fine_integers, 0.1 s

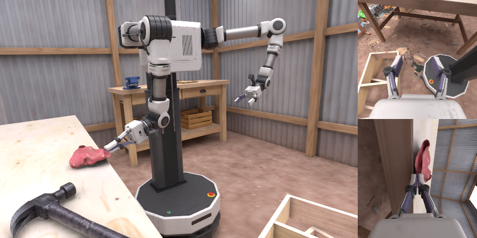R 447 -478 798, 20 -93 -29, 6 -29 96, 1. L 340 253 852, 15 -89 -43, -99 -17 0, 70. Camera 1146 -615 1035, -84 49 -22, 51 86 -6
44655,-47794,79812,18609,2016,1484,148,33967,25288,85227,16788,-14135,10626,7008

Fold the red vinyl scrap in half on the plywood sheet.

43879,-48624,80113,19944,1333,887,171,33970,25276,85223,16789,-14138,10622,7006
